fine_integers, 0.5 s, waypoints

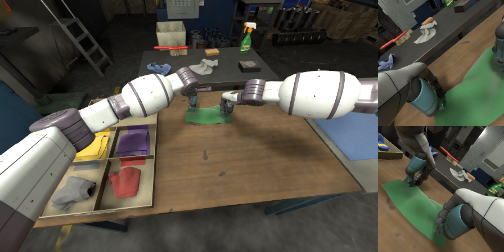R 732 -259 858, 4 0 -100, 98 17 3, 0, tips 21 48 153, 30 68 155, 6 68 155. L 806 -88 837, -14 0 -99, -98 18 14, 0, tips 23 -48 151, 29 -70 154, 6 -68 153. Base. Head -6 50. Camera 203 -7 1410, 63 -6 -77, -10 -100 0
73164,-25899,85782,20043,23803,323,0,2128,4837,15334,3027,6802,15474,615,6800,15468,80579,-8785,83666,19480,-23252,-1345,10,2268,-4847,15125,2898,-6992,15389,592,-6802,15310,0,0,0,-991,8808

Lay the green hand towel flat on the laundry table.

72132,-25931,83924,19862,23597,732,2163,2116,3829,15333,3017,7754,15448,614,7746,15462,80610,-8790,83622,19487,-23260,-1347,0,2413,-7031,14223,2888,-5294,14683,679,-6238,15017,5,3,1,-991,8803
